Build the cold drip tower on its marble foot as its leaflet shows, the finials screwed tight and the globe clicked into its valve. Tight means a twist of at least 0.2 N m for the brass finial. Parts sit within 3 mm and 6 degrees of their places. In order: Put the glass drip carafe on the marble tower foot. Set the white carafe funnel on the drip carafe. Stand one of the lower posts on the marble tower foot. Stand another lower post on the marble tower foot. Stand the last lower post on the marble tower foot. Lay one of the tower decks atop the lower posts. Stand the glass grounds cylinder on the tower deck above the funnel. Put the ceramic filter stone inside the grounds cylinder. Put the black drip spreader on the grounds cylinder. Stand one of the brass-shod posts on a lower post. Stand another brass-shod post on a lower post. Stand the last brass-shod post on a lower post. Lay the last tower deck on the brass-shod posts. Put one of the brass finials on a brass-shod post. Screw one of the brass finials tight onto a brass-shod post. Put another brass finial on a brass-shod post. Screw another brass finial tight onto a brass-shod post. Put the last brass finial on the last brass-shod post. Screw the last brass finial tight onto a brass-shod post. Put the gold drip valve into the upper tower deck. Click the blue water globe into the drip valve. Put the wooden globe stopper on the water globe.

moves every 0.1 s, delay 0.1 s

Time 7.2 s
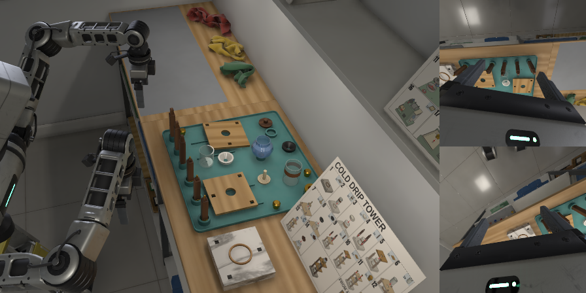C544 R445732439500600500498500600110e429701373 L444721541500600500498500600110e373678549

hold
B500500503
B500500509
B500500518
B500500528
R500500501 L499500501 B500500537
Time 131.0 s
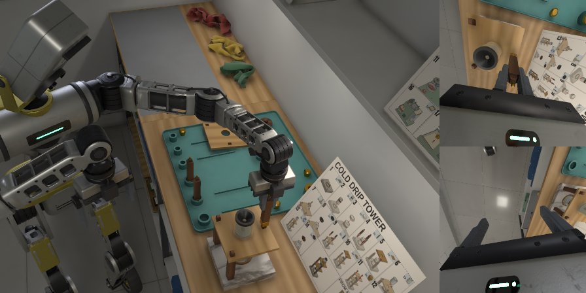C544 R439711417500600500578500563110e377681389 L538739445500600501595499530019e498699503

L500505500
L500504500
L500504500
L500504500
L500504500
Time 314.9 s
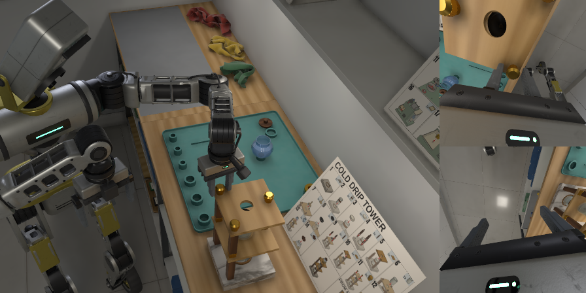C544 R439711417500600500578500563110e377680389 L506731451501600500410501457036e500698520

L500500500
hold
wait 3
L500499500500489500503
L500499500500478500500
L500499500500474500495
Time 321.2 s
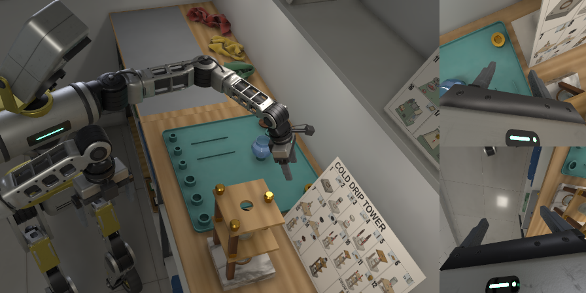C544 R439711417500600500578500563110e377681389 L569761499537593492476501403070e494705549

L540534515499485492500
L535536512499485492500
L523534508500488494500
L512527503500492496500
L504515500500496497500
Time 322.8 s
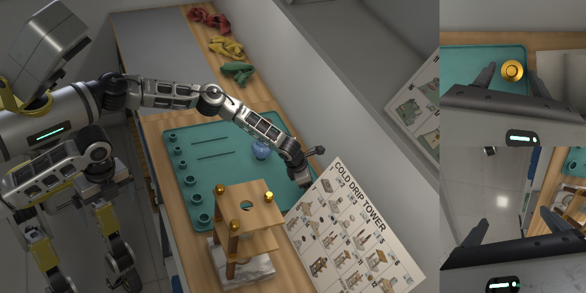C544 R439711417500600500578500563110e377681389 L587789506550587502505499400070e498716531

L500500500
hold
L500500500500500500472
hold
hold
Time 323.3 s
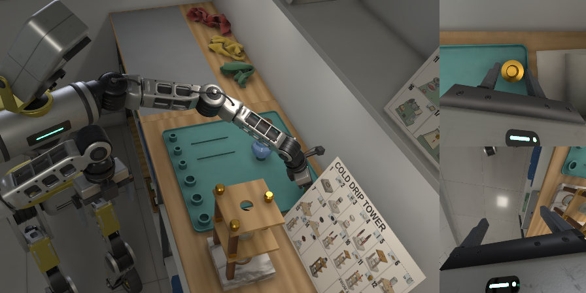C544 R439711417500600500578500563110e377681389 L587789506550587502505499400047e498717531

hold
L500496500
L500489500500500500493
L500481500500500500504
L500478500
L500475500
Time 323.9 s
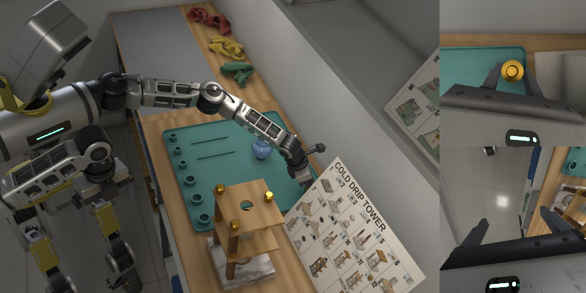C544 R439711417500600500578500563110e377681389 L587782505550587502505499400047e498713534

L500474500
L500479500
L500489500
hold
hold
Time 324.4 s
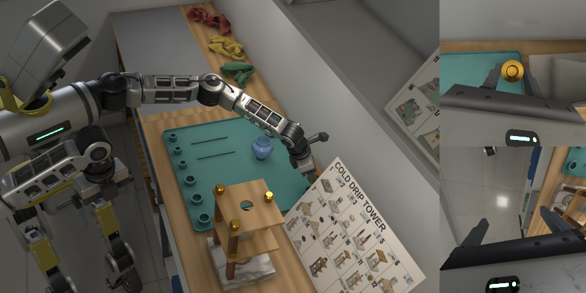C544 R439711417500600500578500563110e377681389 L587774505550587502505499400047e498710537

L500488500
L500475500
L500460500e501484506
L499451499e499482507
L495447497500502500500e498484510
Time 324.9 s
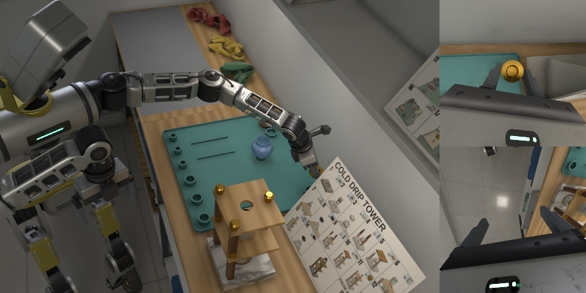C544 R439712417500600500578500563110e377681389 L587761505550587502505499400047e497704540

L489448493500504500500e497486510
L481453488500507500500e495488514
L472458482500510500500
L465467478500512500500
L459476475500512500500
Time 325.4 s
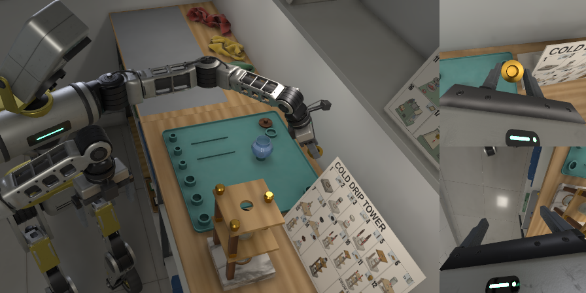C544 R439711417500600500578500563110e377681389 L575734498550586495490500401047e494699548

L457482472500512501500
L456486469500512501500
L457487466500512500500
L458487464500512500500
L461487461500512501500
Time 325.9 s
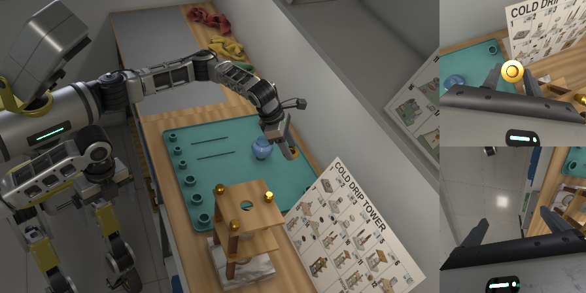C544 R439711417500600500578500563110e377681389 L552725482548586484468500405047e493698552

L464487458500512501500
L467487455500512501500e508490478
L470487454500512500500
L472487453500512500500
L473490452500512500500
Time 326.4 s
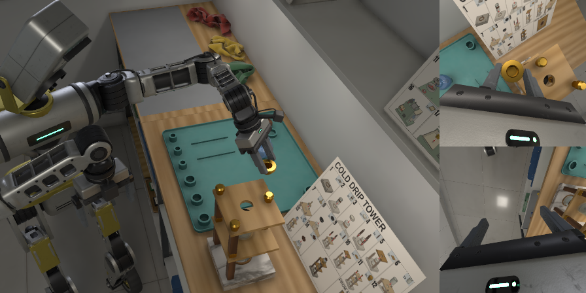C544 R439711417500600500578500563110e377681389 L534718458543587474448500415047e497694539

L475498453500512500500
L477508457500511500500
L485517472499509500500
L493521488499506500500
L498515498
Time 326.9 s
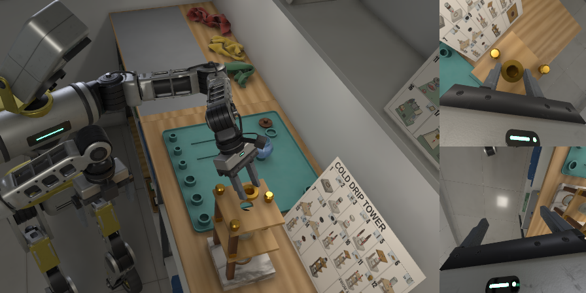C544 R439712417500600500578500563110e377681389 L524722440538587467434500425047e499694528

L500505500500501500500
hold
hold
hold
L500501501
L499504501
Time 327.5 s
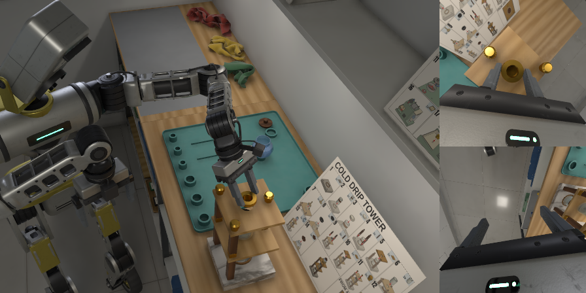C544 R439711417500600500578500563110e377681389 L524725440537587467433500426047e499695528

L499506501
L500505501
L500505500
L500505500
L500505500
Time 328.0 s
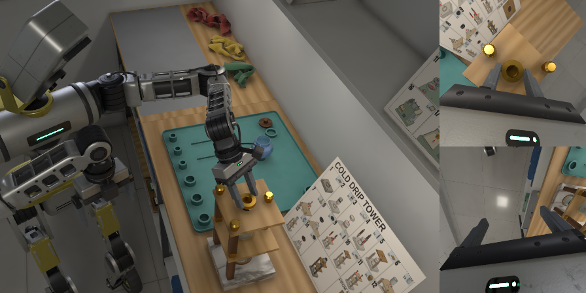C544 R439711417500600500578500563110e377681389 L524728440537587467433500426047e499696529

L500505500
L500506500
L500505500e500499501
Le500498501
hold
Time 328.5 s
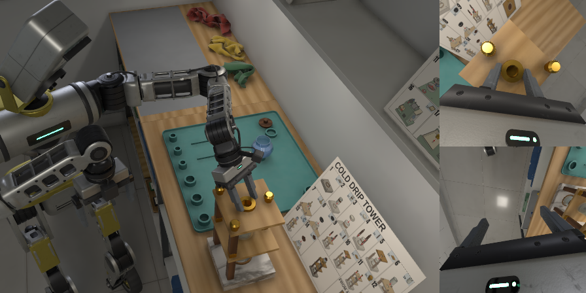C544 R439711417500600500578500563110e377680389 L524730440537587467433500426047e499696529

hold
L500500500
L500500500500500500515
hold
hold
hold
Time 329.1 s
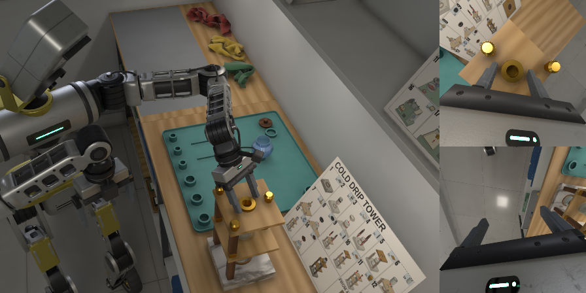C544 R439711417500600500578500563110e377681389 L524730440537587467433500426062e499696529

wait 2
L500490500
L500480501500499500500
L501475507501494502500
L503477515503488504500
L505484524503484504500
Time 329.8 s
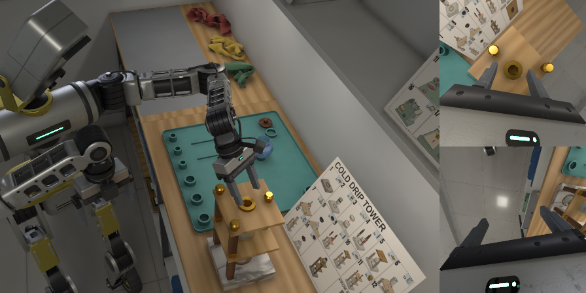C544 R439711417500600500578500563110e377681389 L524721443537588472440500420062e499693528

L507495532503483505514
L507503536503482505500
L507508535503482505500
L507511533502482506500
L506513533502482506500
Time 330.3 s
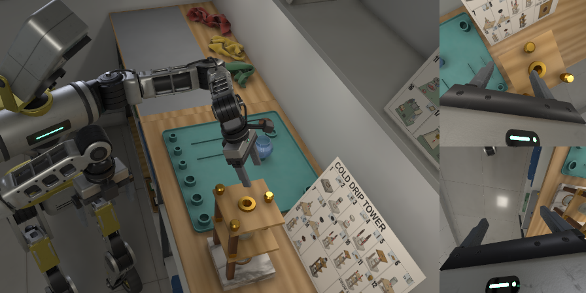C544 R439711417500600500578500563110e377681389 L529723463535593490473499404076e498694535

L506513534502482506500
L506512533501482506500
L506512532501482506500
L506513532500482506500
L505513533500482506500
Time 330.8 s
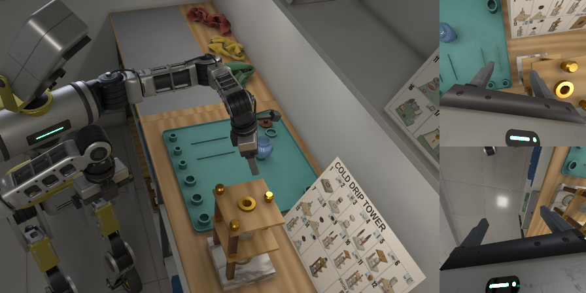C544 R439711417500600500578500563110e377681389 L532729479526596500503499400076e496697545

L505512532500483506500
L506512531499483506500
L506512531498482506500
L505512532498482506500
L505512531498482505500
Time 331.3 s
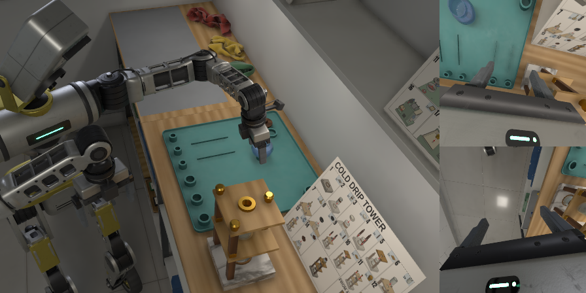C544 R439711417500600500578500563110e377681389 L535737498513599505540499408076e492699554

L505512531498482505500
L506513531497483505500
L506513530497483505500
L506512530497482505500
L505512530496482505500
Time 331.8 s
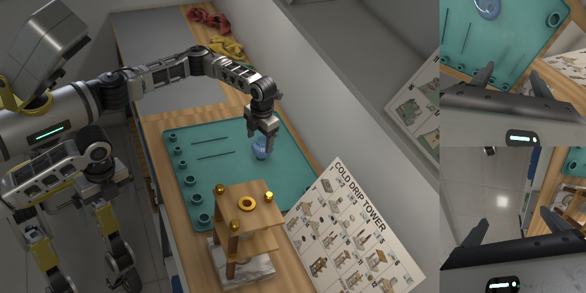C544 R439711417500600500578500563110e377681389 L538743513503600502565500424076e487700563

L506512530496482504500e490504513
L506512530495482503500e490505512
L506512530495482503500e490504513
L507511530495482503500e492502511
Re500500499 L507511529495483503500e492503509
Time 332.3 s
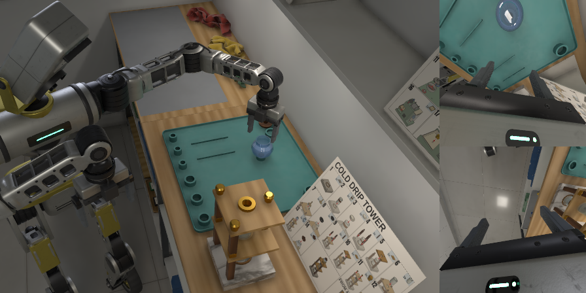C544 R439711417500600500578500563110e377681389 L541749530497600493587500451076e481702569

L507513528495483502500
L507514528495482502500
L506517528495482502500
L507518526494482501500
L506522522494482501500
